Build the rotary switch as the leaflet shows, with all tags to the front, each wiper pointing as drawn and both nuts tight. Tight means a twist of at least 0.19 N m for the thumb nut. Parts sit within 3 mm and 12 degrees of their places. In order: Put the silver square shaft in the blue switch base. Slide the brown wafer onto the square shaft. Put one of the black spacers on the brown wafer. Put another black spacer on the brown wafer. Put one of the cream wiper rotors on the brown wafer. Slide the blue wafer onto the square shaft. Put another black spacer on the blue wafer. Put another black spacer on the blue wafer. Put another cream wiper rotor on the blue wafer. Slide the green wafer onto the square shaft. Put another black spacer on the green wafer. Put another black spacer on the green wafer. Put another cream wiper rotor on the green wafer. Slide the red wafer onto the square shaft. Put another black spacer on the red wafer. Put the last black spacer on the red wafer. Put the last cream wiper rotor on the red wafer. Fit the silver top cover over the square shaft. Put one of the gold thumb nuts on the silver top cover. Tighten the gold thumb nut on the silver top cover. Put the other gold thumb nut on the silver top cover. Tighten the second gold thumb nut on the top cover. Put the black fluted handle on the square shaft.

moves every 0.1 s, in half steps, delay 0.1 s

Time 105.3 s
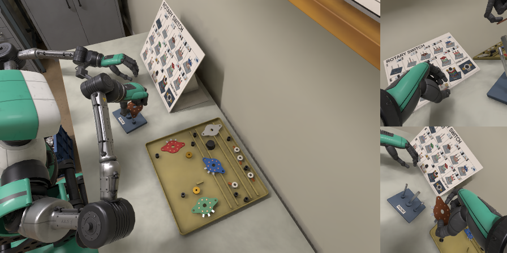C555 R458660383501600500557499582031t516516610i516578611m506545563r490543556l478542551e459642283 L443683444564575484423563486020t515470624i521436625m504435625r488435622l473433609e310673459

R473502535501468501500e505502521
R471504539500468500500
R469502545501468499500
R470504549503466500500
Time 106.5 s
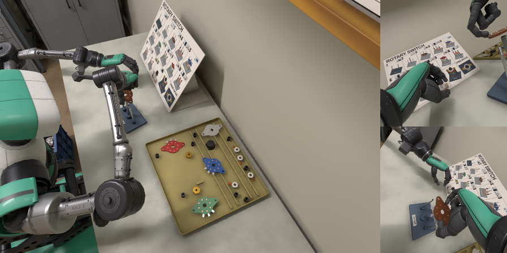C555 R446666401501600503507497600032t515515610i516577610m506545563r490543556l478542551e463647298 L443683444564575484424563486020t515470624i521436625m504435625r488435622l473433609e310673459

hold
R500496500500500500500
R500498500499500501500
R499502501494500506500
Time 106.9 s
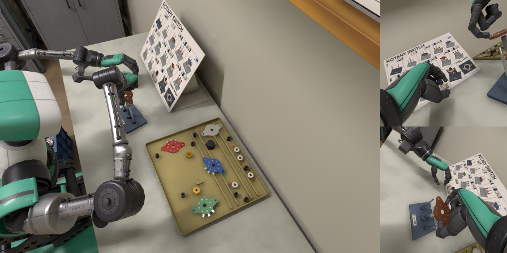C555 R446666401501600502507498600032t515515610i516577610m506545563r490543556l478542551e463647297 L443683444564575484424563486020t515470624i521436625m504435625r488435622l473433609e310673459

R497504503492500509500
hold
R500504500497502503500
R499506499
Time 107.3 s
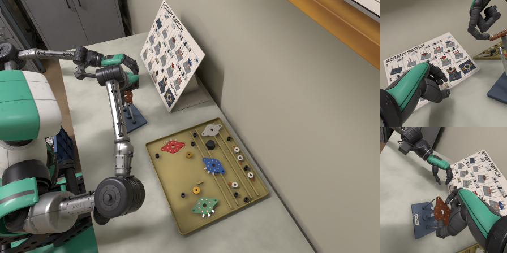C555 R446667401496600498507502600032t515515610i516577610m506545563r490543556l478542551e462647299 L443683445564575484423563486020t515470624i521436625m504435625r488435622l473433609e310673459

R499506499
R500506500
R500506500
R499506501
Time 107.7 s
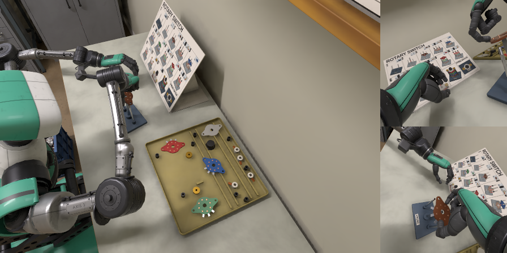C555 R445668401496600498508502600032t515515610i516577610m506545563r490543556l478542551e463648299 L443683444564575484423563486020t515470624i521436625m504435625r488435622l473433609e310673459

R499506501
R497504500
R496502499
R494500500t501505499
